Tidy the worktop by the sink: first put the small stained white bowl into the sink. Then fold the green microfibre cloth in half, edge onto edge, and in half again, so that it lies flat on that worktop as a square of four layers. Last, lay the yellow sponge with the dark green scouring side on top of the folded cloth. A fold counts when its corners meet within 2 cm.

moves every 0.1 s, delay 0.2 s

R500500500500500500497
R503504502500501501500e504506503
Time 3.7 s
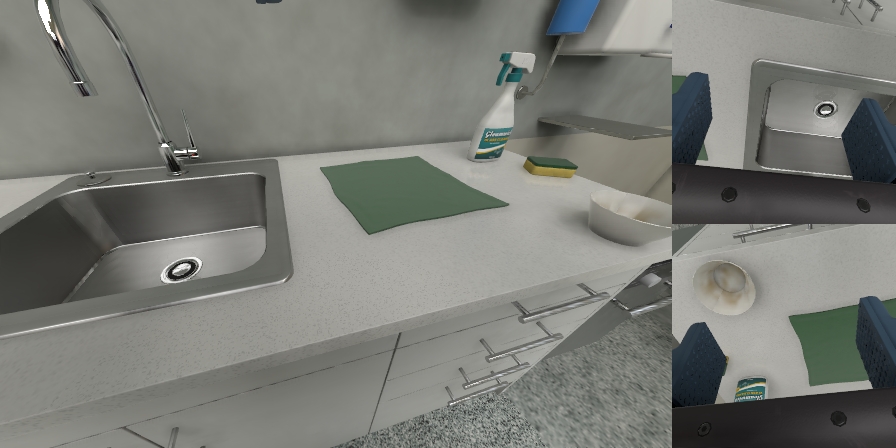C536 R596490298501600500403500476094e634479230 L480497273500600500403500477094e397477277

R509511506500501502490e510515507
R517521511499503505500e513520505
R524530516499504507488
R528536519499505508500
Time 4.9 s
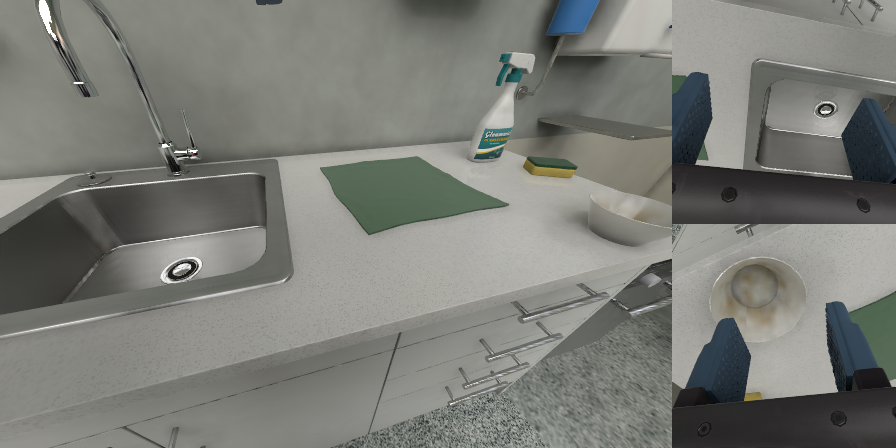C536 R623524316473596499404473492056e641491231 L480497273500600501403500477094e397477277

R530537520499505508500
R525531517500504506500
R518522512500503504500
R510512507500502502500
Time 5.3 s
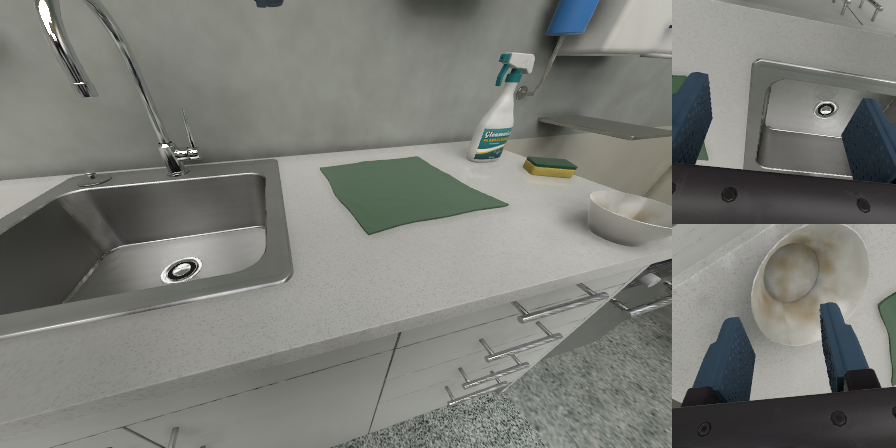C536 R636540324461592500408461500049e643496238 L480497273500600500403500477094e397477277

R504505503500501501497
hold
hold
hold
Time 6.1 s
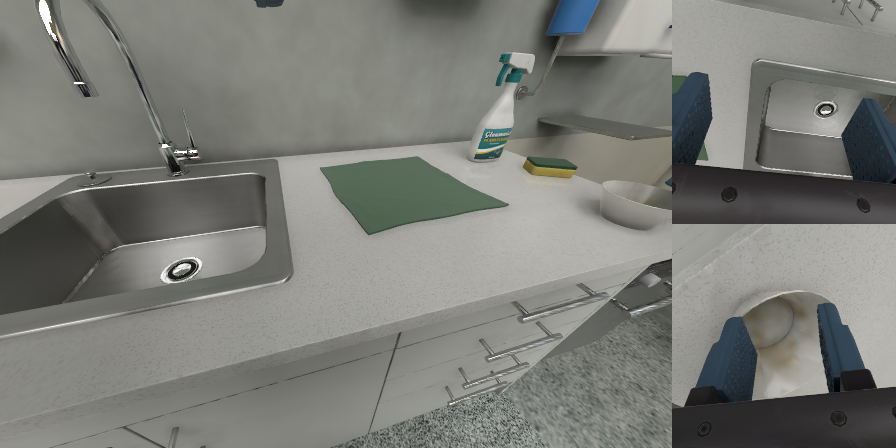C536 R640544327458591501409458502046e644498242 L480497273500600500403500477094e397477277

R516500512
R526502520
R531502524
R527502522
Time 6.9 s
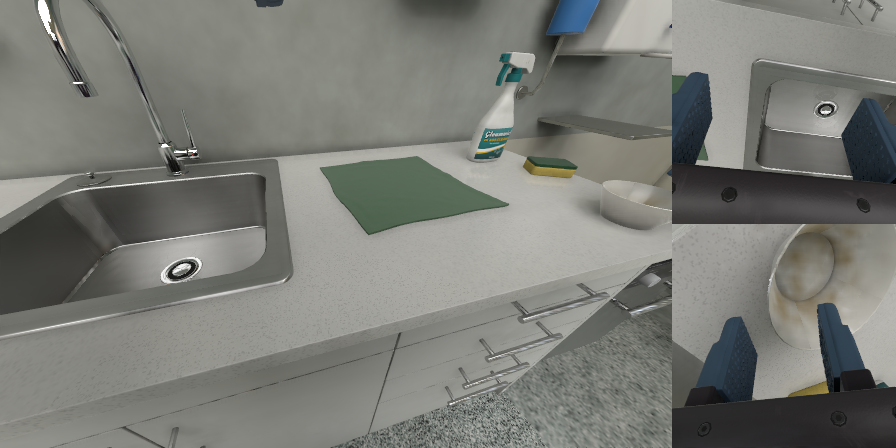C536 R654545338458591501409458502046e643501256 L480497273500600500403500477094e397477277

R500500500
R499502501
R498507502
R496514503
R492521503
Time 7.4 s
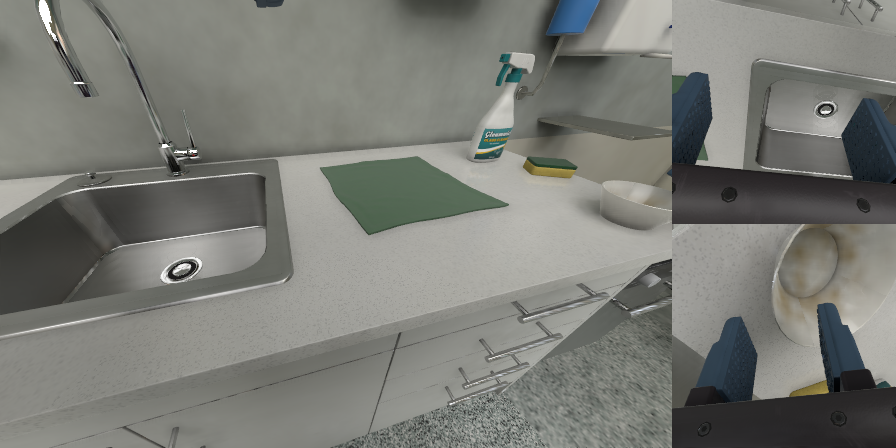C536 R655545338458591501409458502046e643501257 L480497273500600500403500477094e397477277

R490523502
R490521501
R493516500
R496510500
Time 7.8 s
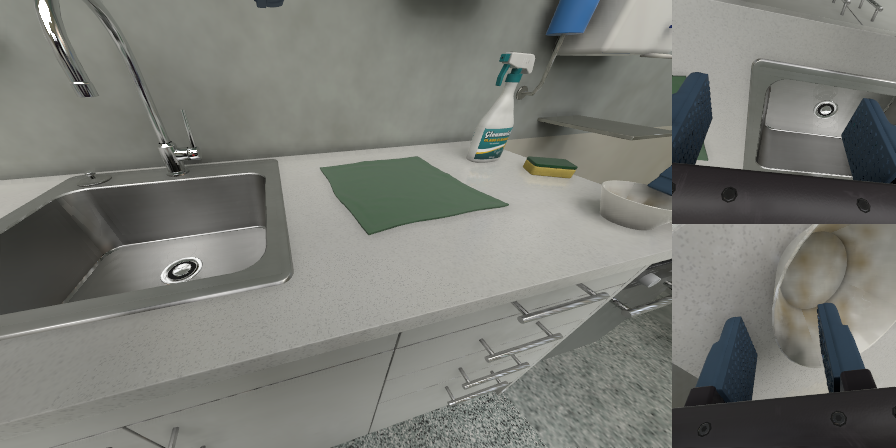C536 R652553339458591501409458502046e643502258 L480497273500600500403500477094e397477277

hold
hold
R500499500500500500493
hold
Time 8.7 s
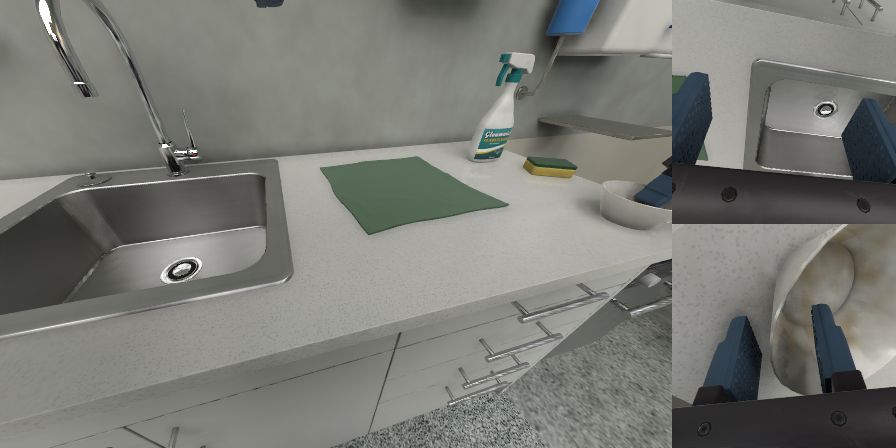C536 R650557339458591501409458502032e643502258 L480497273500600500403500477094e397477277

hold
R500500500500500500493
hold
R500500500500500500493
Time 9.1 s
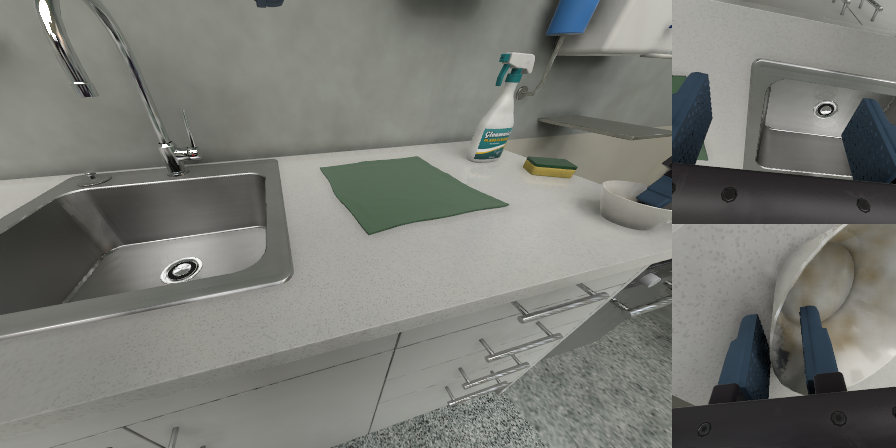C536 R650557339458591501409458502018e643502258 L480497273500600500403500477094e397477277

hold
R500500500500500500496
hold
R500501500499500500497
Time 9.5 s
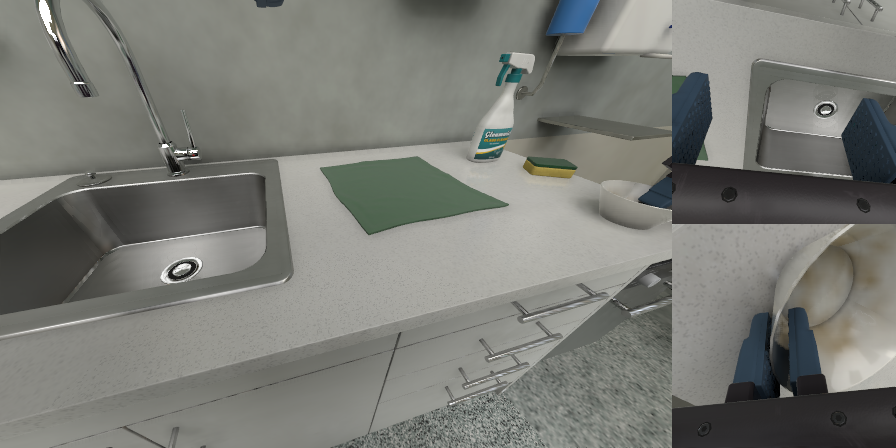C536 R650557339458591501409458502007e643502258 L480497273500600500403500477094e397477277

hold
R500500500
R500493500
R499484500
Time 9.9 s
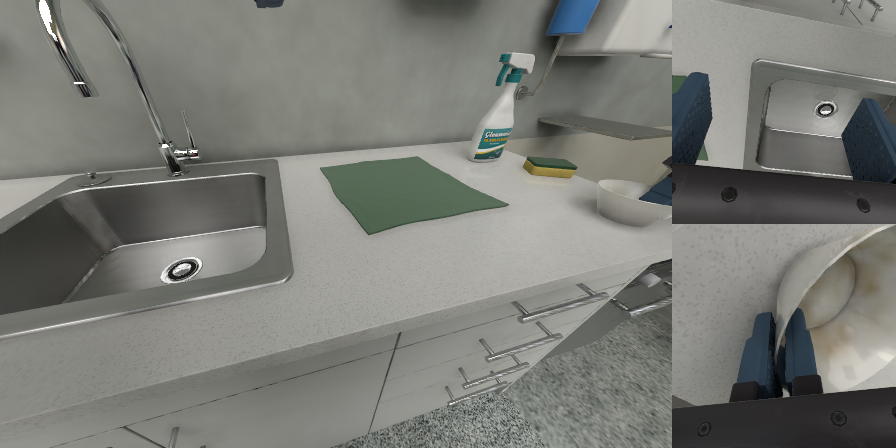C536 R650557339457591501410457502007e643502258 L480497273500600500403500477094e397478277

R496473499e501500494
R492466498
R481468497
R472475496
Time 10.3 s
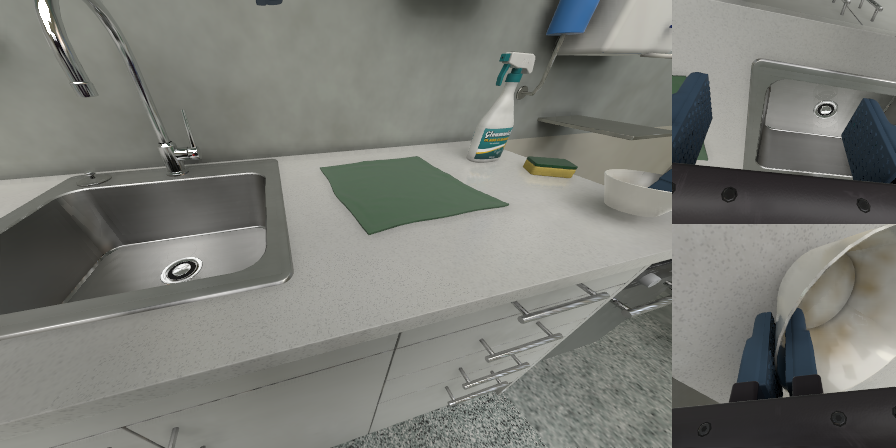C536 R649549339458591501409458502007e643501257 L480497273500600500403500477094e397477277

R472484496
R481490497
R490496498
hold
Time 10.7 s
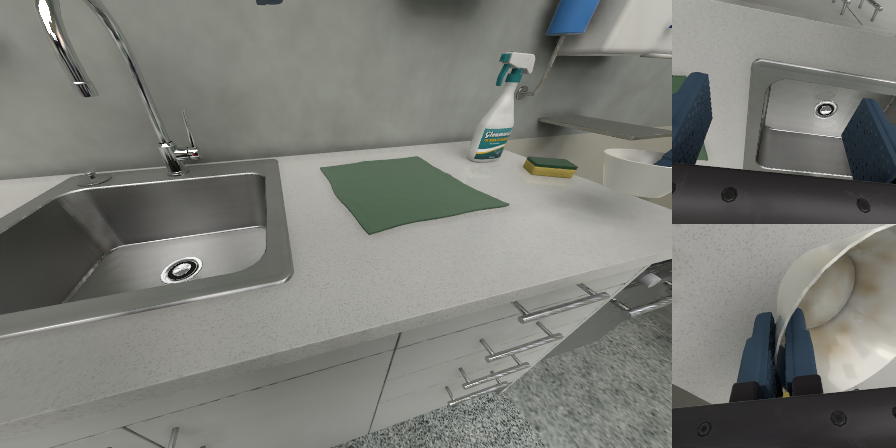C536 R639540338458591501409458502007e643500253 L480497273500600500403500477094e397477277

hold
hold
R492500499500499501500
R481499497500498501500
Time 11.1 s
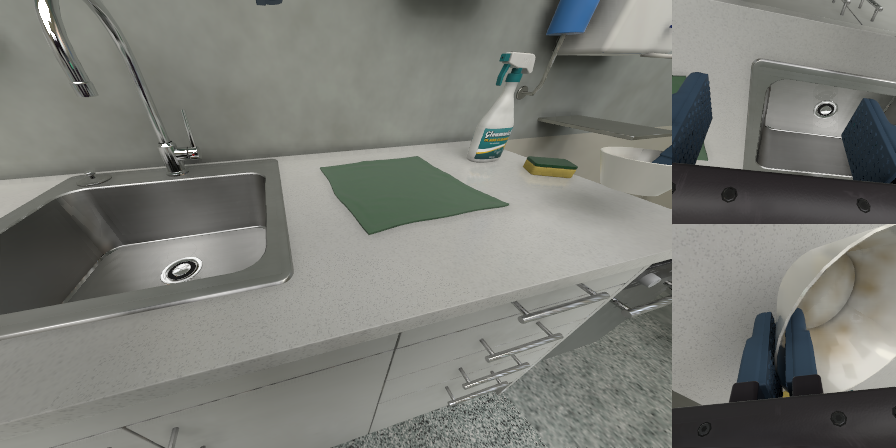C536 R637539337458591501409458502007e643499252 L480497273500600500403500477094e397477277

R468498494501496500500
R458498491501495500500
R451499490500495500500e501501494
R448499490500495501500
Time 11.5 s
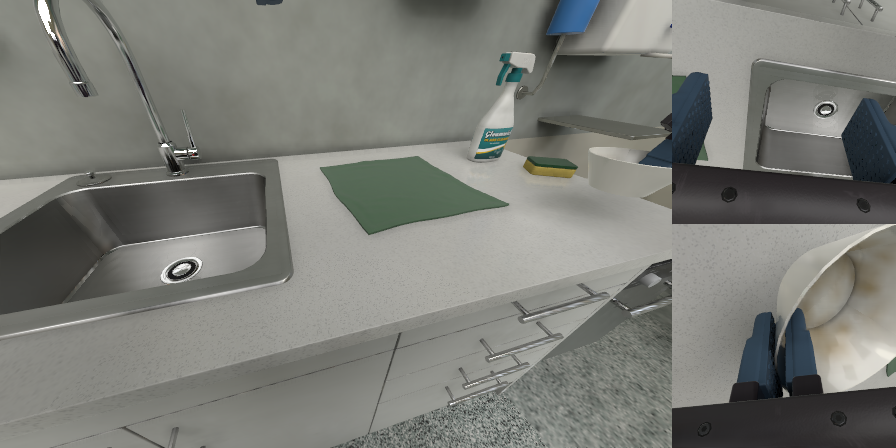C536 R628539336458591500409458499007e643499250 L480497273500600500403500477094e397477277

R447498490500494501500
R447498489500494501500
R446498489500494501500
R446498490500494501500
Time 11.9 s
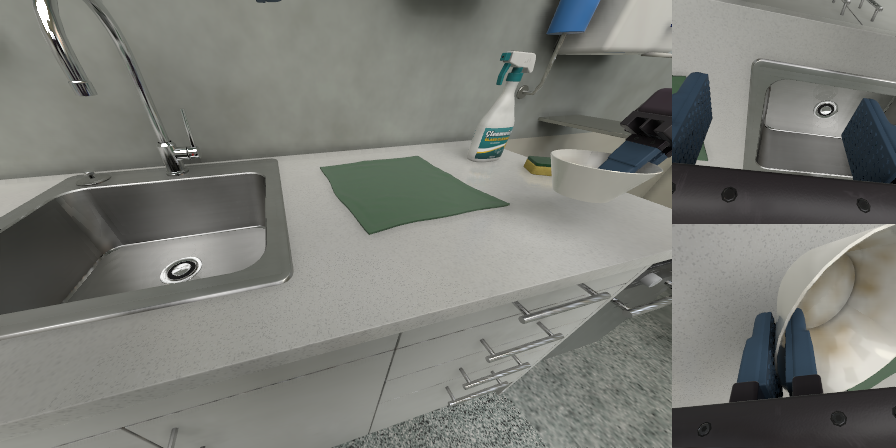C536 R607539332458591496410458492007e643498249 L480497273500600500403500477094e397477277

R446498490500494501500
R446498490499494500500e498507522
R446498490499494501500
R446498490500494501500
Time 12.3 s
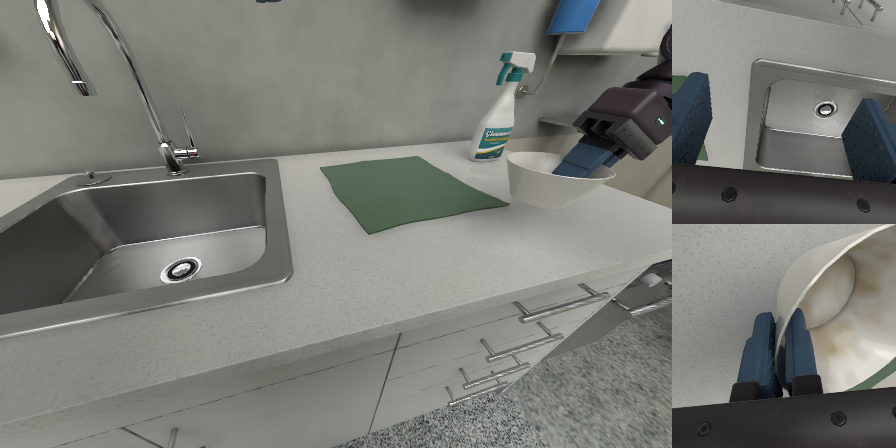C536 R585538328459591493411458484007e643498253 L480497273500600500403500477094e397477277

R447499489500494501500
R446498489500494501500
R446498490500494501500
R446499490500494501500 L500501501500500500494
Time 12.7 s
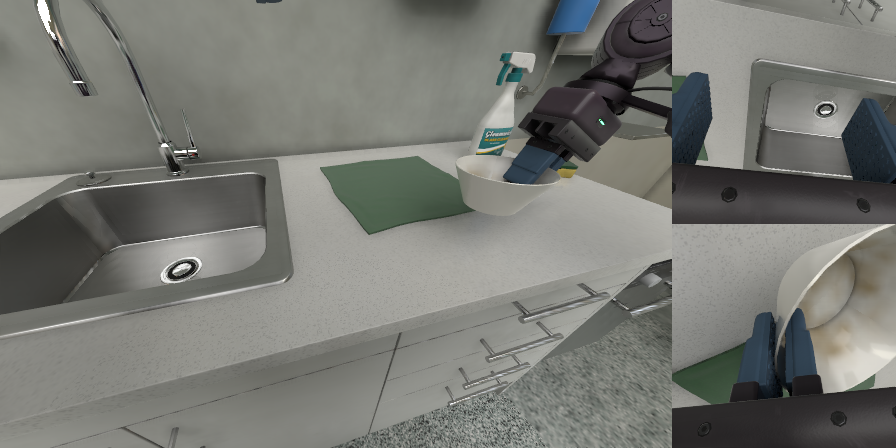C536 R563538324459591489412458477007e641501264 L480497273500600500403500477094e397477277

R447499490500494501500 L499506506501498497500
R447498489500494501500 L497513513502496494482
R446498489500494500500e471509548 L495522522504494490500
R446498489500494500500 L494528528505492487487
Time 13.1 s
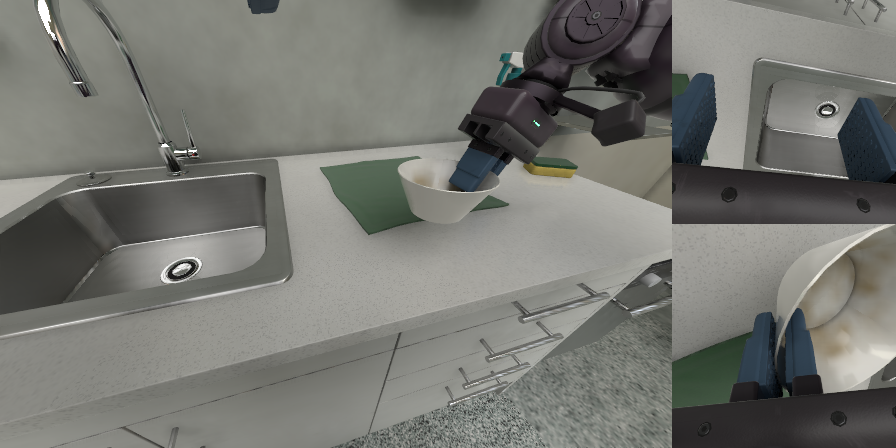C536 R541537320460591486415458469007e635506282 L480498274502600501403502475081e397478277

R446498489500494501500 L493531532506490485500
R447499489499494501500 L493532534506490485488
R450499490499494501500 L493532534506491485500
R454498491500495501500e458502532 L493530531506491486495
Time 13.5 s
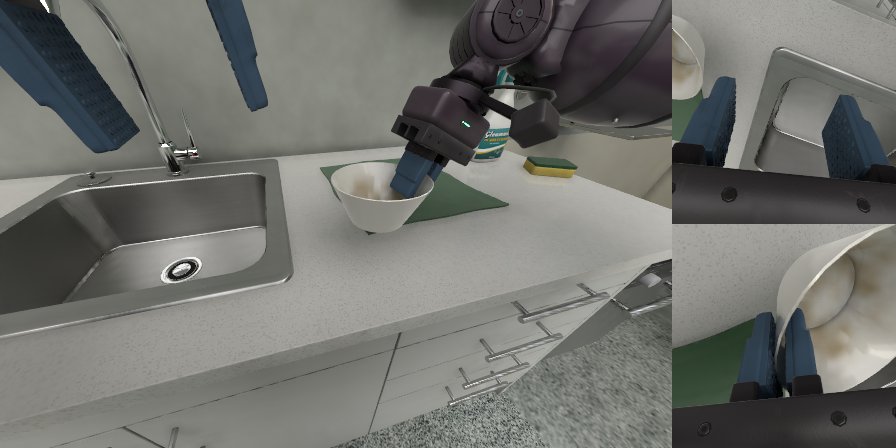C536 R519537316462591483417458462007e621510302 L478510286520598509409522465056e387489276

R465498493500496501500 L494523524505493489500
R477498495 L496516516504495492500
R490500497 L499508509502497496500
R496500499
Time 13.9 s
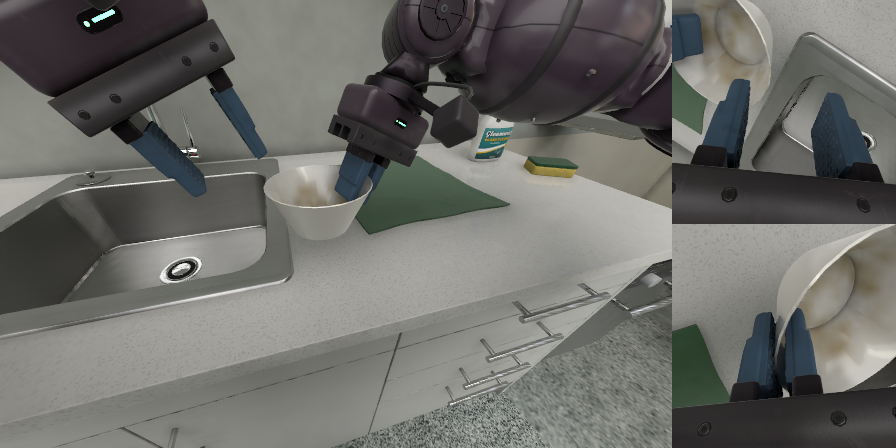C536 R502536313463591480420458457007e605511315 L476520297535592518419540457046e378500273

hold
hold
L502506501
L505512502e502502503
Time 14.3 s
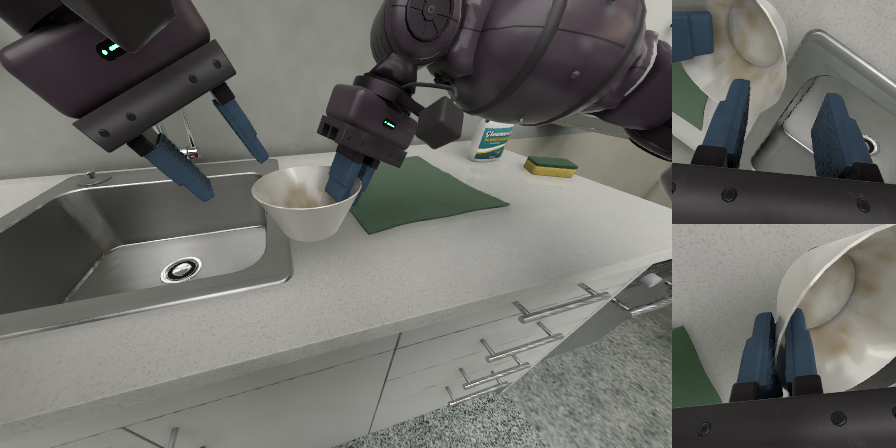C536 R500536312463590480420457457007e602512317 L475522299537591520421542456046e376503273

L508518504
L509520505
L509523505
L509522505
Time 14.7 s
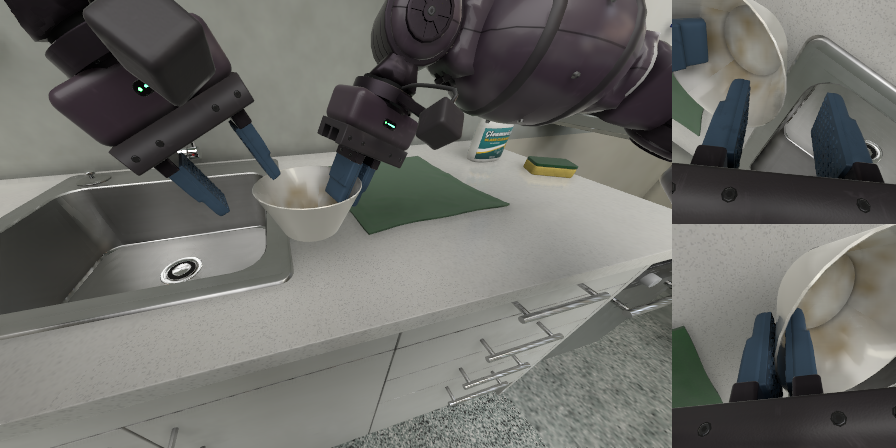C536 R500536312462590480420457457007e602512317 L478527300537591520420542456046e377504274

L507518504
L506513503
L503507501
hold
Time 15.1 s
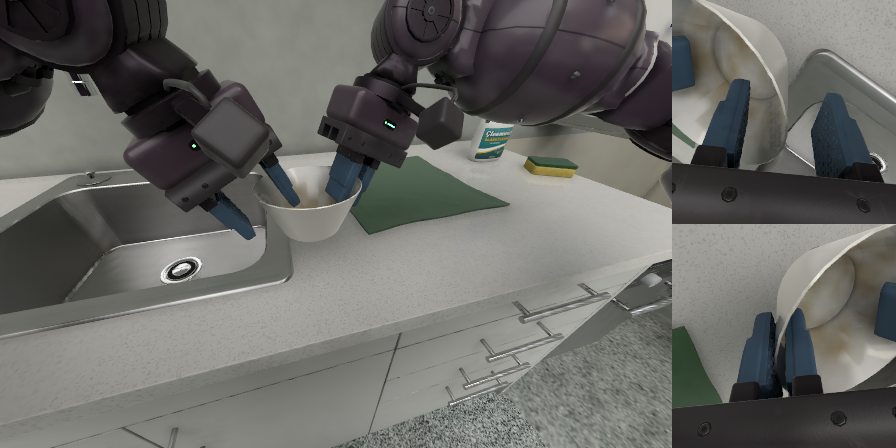C536 R500536312462590480420457457007e602512317 L481535302537591520421542456046e379508278

hold
L500500500500500500493
hold
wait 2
L500499500500500500493
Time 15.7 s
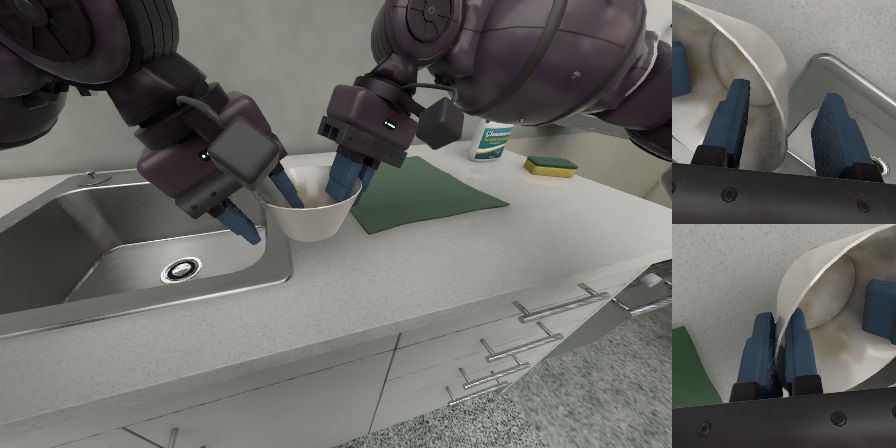C536 R500536312462590480420457457007e602512317 L481536302537591520421542456046e380509278

L500499500500500500493
L500500500500500500493
L500500500500500500493
L500500500500500500493
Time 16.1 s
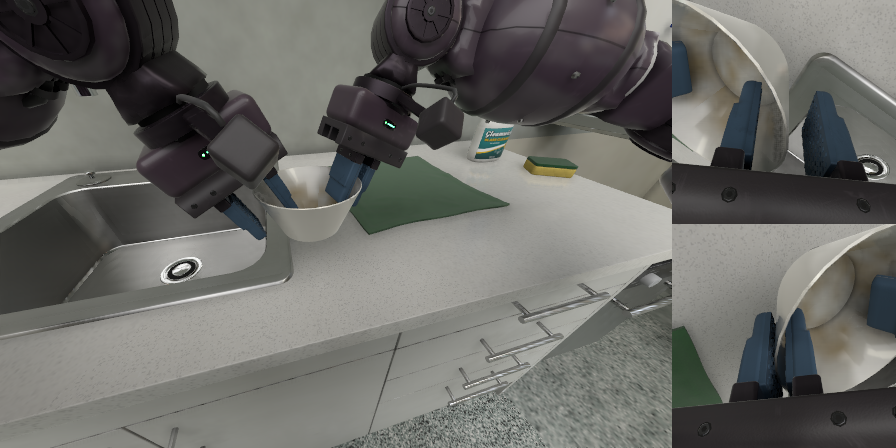C536 R500536312462590480420457457007e602512317 L481536302537591520421542456028e380509278

L500500500500500500493
L500500500501500500493
L500500500500500500493
L500500500500500500495
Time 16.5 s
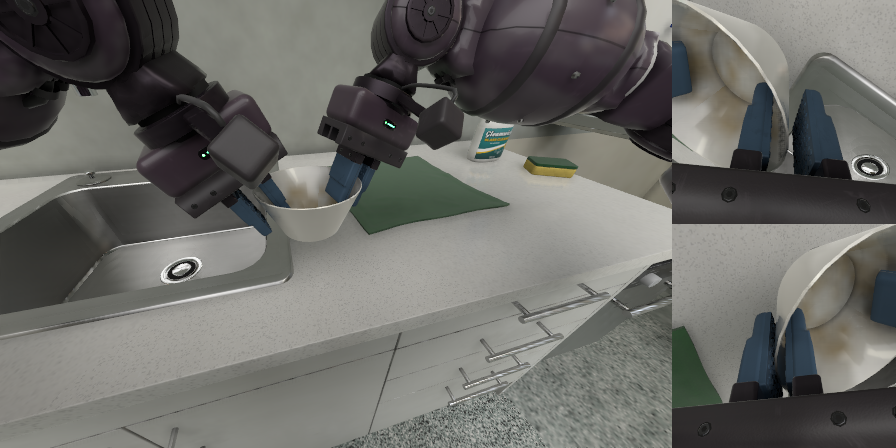C536 R500536312462590480420457457007e602512317 L481536302537591520421542456014e380509278

L500500500500500500496
L499500499500500500497
hold
R501499500500500500500 L499500500500499500497
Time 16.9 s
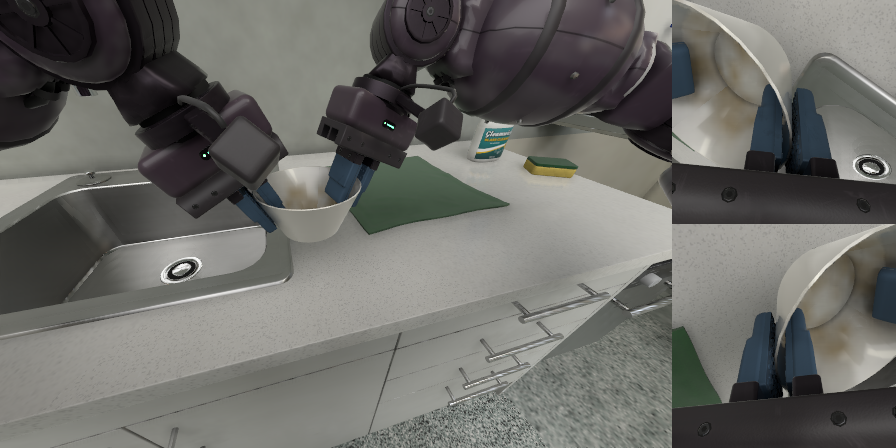C536 R500536312463591480420458457007e602512317 L482536302537591520420543457007e380509279

hold
hold
R501500500500500500535
hold
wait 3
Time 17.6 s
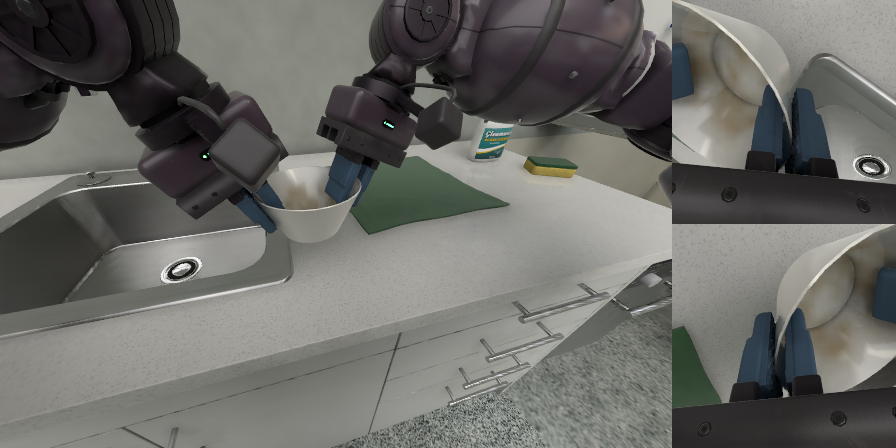C536 R500536312463591480420458456007e602512318 L482536302537591520420542457007e380509279

hold
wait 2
R500499500
R503493502
R506484504
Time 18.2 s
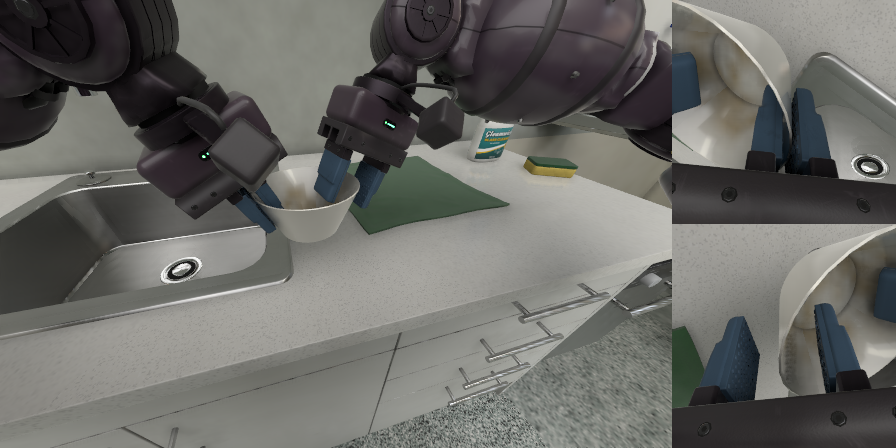C536 R500536312463591480420458456042e602512317 L481536302537591520421542456007e380509278

R512473508
R519468512
R528472521
R534482527
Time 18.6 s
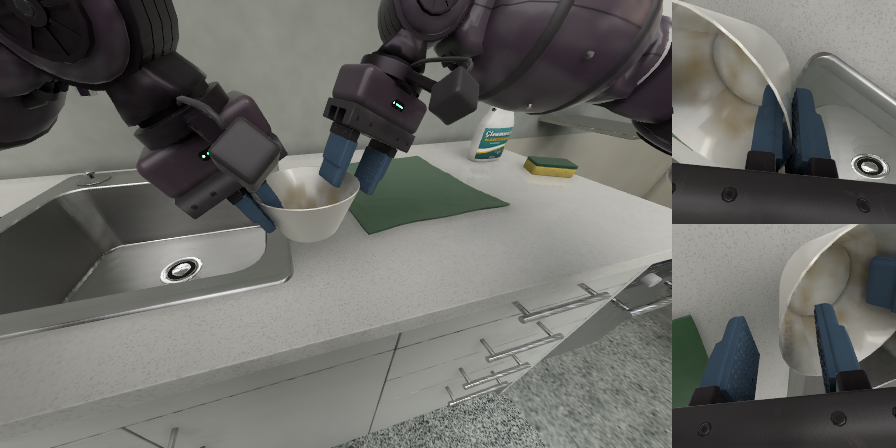C536 R503530314463591480420458457042e603510316 L481536302537591520421542456007e380509278

R536490530e523497483
R533495528500500500500
R525496522
R517498515
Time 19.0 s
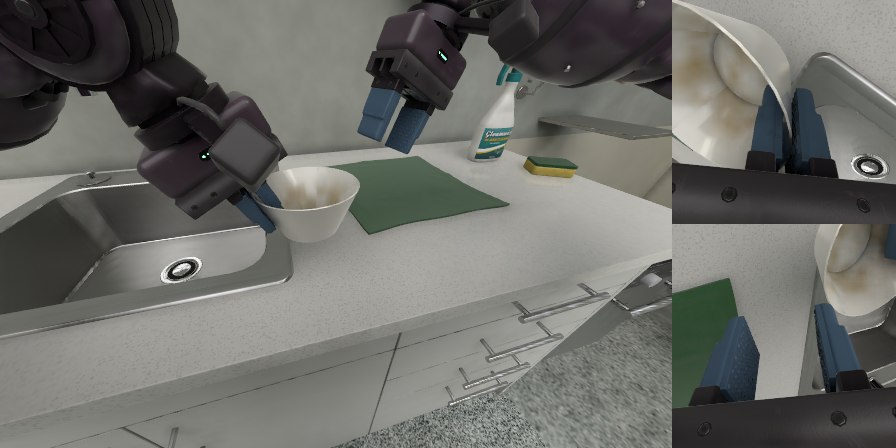C536 R516522324463591479421458457042e611508310 L481537302537591520421542456007e380509278

R508499508
R503500502
hold
hold
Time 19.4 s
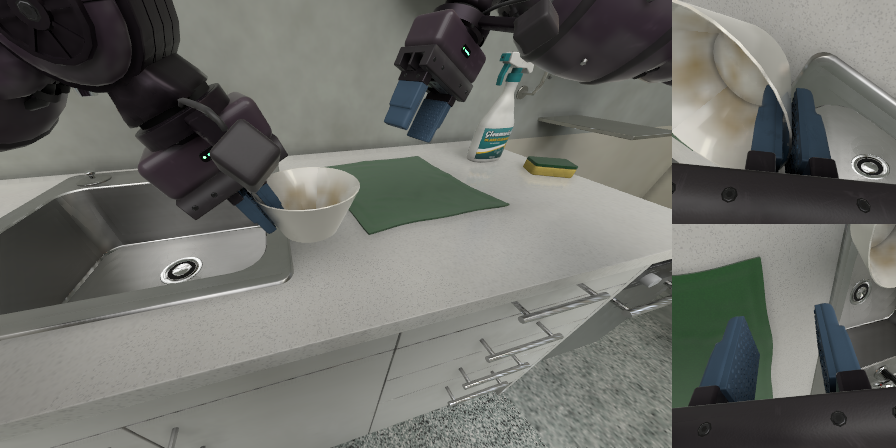C536 R524521330463591480421457457042e615508307 L481537302537591520421542456007e380509278

hold
Le499488495
Le498477491
Le499472489
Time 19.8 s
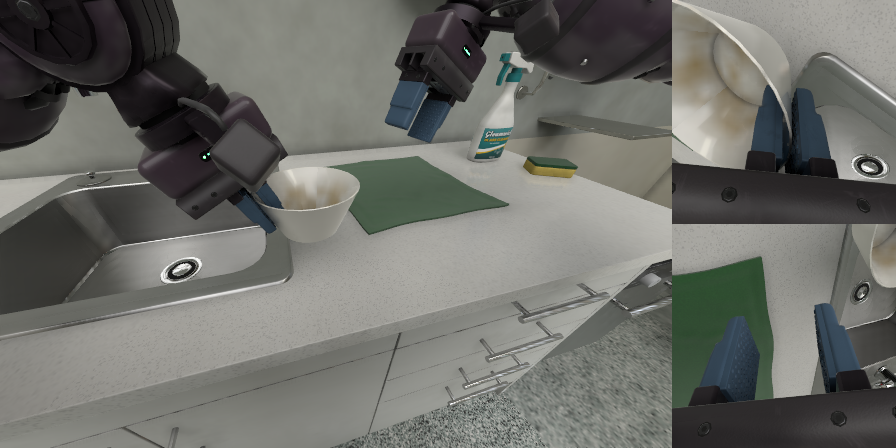C536 R524521330463591480421458457042e615508307 L481537302537591520421542456007e380509278

Le500475490
Le501475490
R500500500 Le501476490
Le503476490
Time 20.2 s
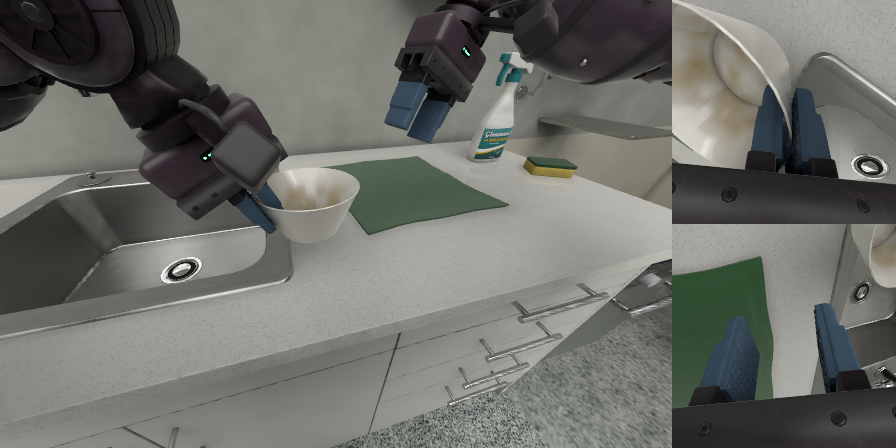C536 R524521330463591480421458457042e615508307 L481537302537591520421542456007e380500275

hold
Le502491496
hold
hold
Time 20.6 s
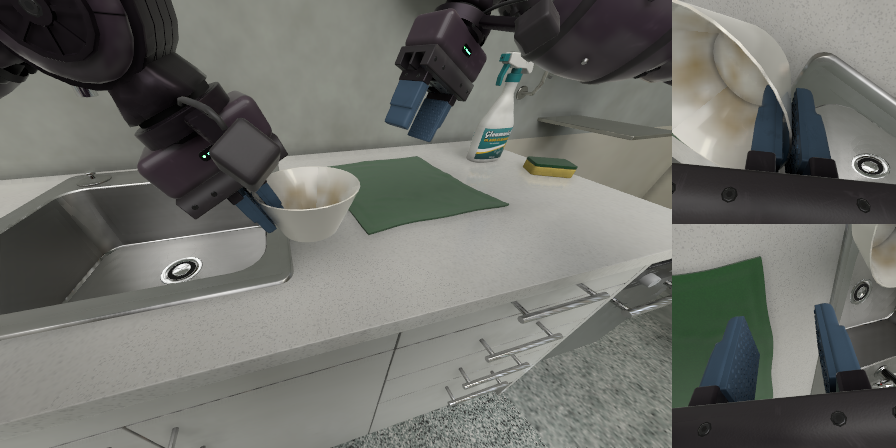C536 R524521330463591480421458456042e615508307 L481537302537591520420542456007e380491272

L500499500
hold
L496499503500499500500
L490500509500496500500
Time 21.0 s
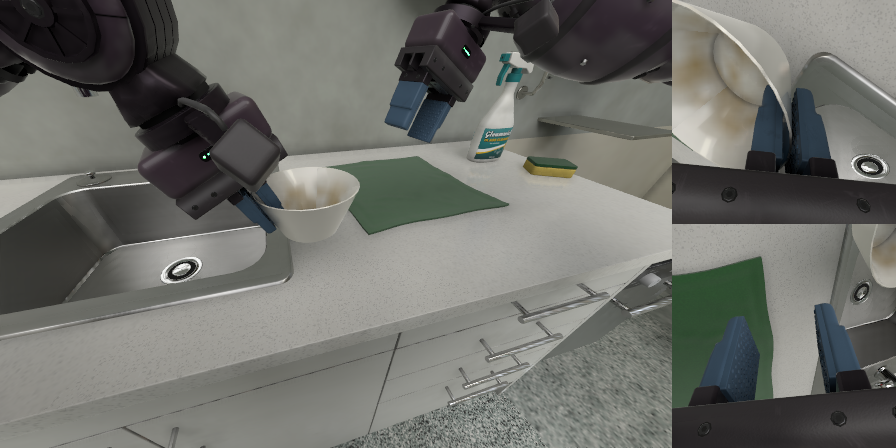C536 R524521330463591480421458457042e615508307 L481537302537591520421542456007e380490271

L480501518500492500500
L470502526500488500500
L463502533500485500500
L459502536501483500500e486505486
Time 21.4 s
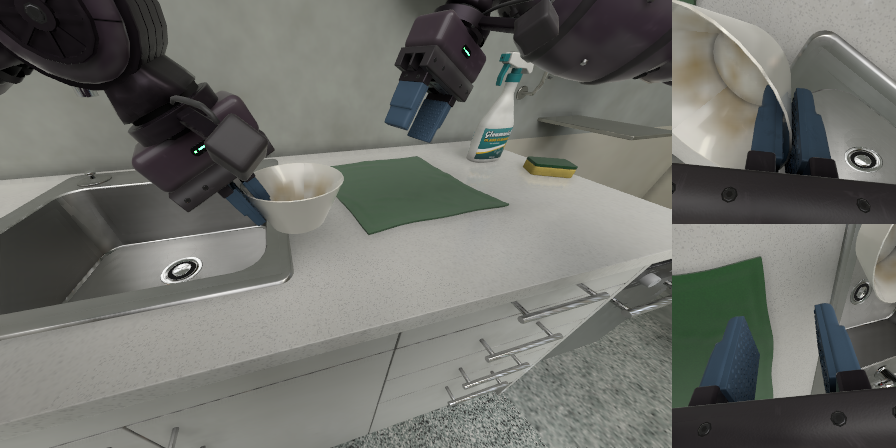C536 R524521330463591480421458457042e615508307 L476537308535591523424542450007e378491269

L458502537501482500500e488504487
L458502537500482500500e490505490
L458501537500482500500e492506493
L457502537500482500500e494505495
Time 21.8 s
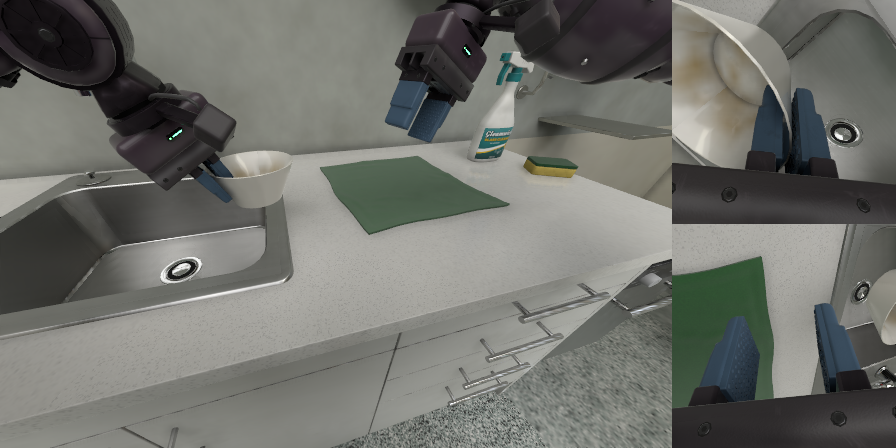C536 R524521330463591480421458457042e615508307 L460538323529591531438542434007e372494264

L457503538501482500500e496504497
L458503537501482500500e498503499
L460506535501483500500
L461513534501484500500
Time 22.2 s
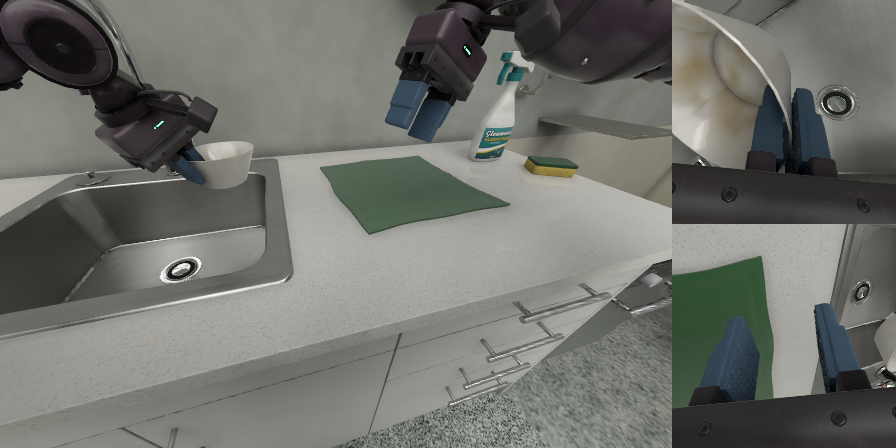C536 R524520330463591480421458457042e615508307 L443539338520591537457542420007e370495262

L465524530500486500500
L472534525500488501500
L481542517501492501500e501514508
L489547510501495500500e500514506
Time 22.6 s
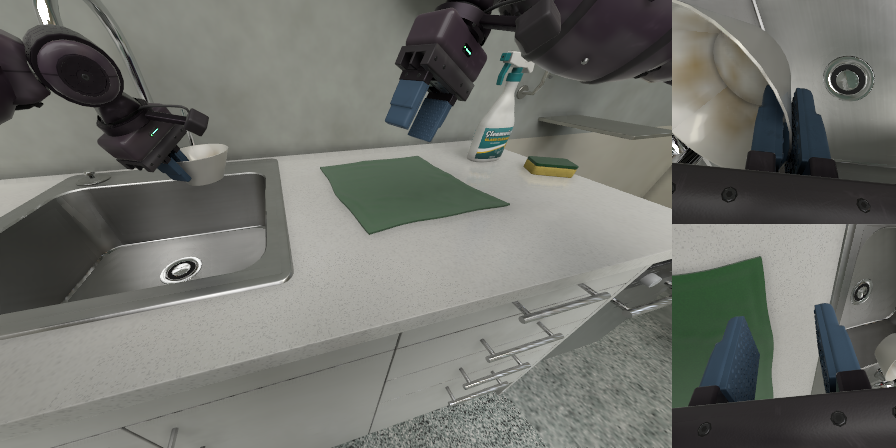C536 R524521330463591480420458457042e615508307 L428546352512591540476542412007e370499264

L495549504
L499550501
L501551500
L501550500e502519508
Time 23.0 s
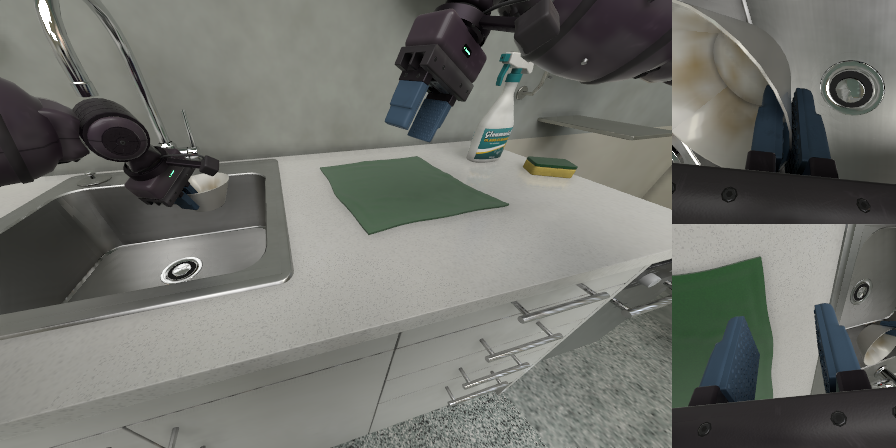C536 R524521330463591480421458456042e615508307 L423565356509591541481542411007e370506267

L500549500e503517508
L500546500
L500541499
L500531499
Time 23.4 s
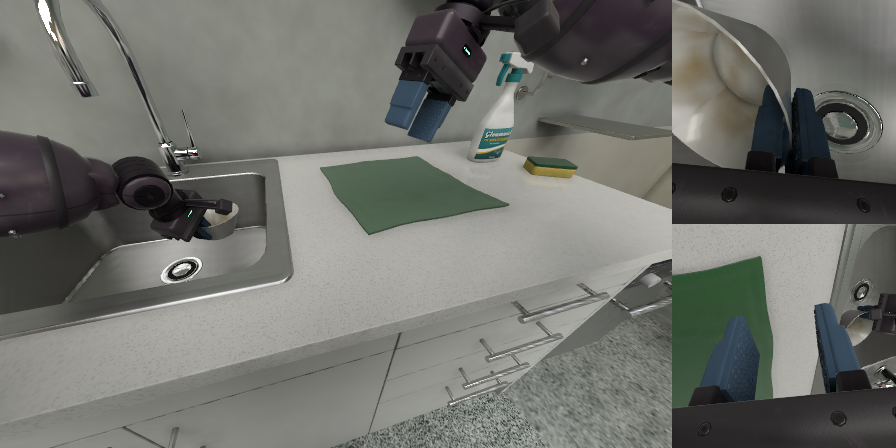C536 R524521330463591480421458456042e615508307 L423586356509591541481542411007e371514271

L500521499
L500516500
L500512500500500501500
hold
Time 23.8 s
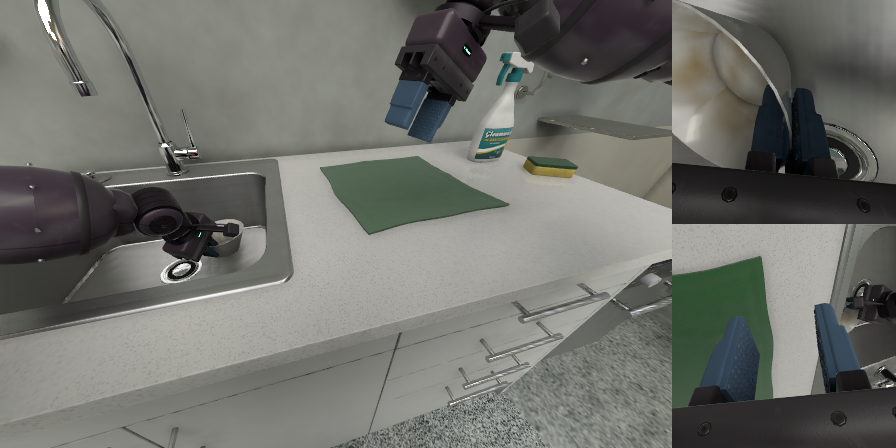C536 R524521330463591480421458456042e615508307 L423598356509591541481542411007e372521273

L500505499
hold
hold
L500504499499500499529
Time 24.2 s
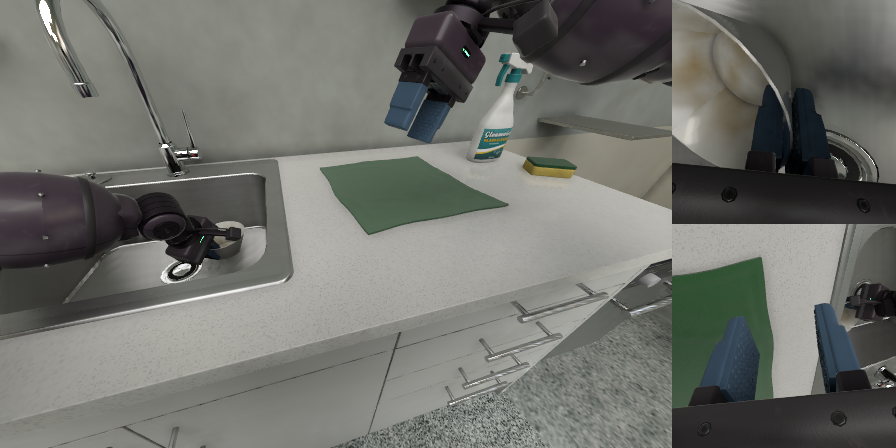C536 R524521331463591480421458457042e615508307 L423599357508590542481543412007e372522274

hold
hold
hold
hold
hold
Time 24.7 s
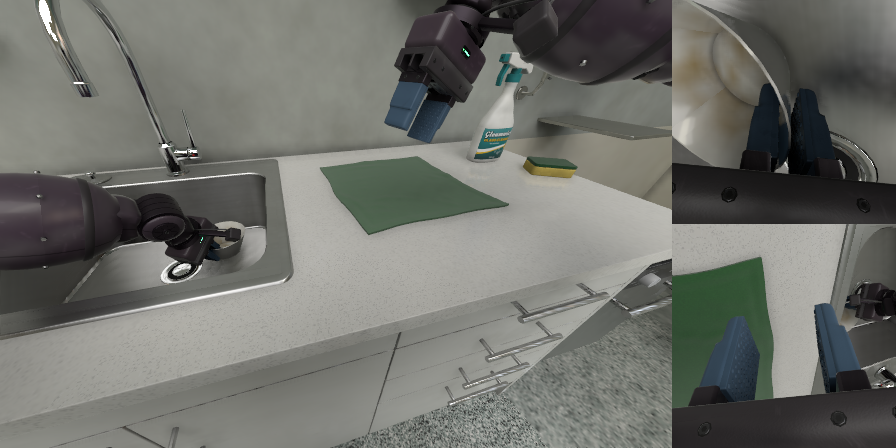C536 R524521330463591480421458457042e615508307 L423600356508590542481543412018e372523273

L500495498
L499488494
L498476490e493483490
L497463488
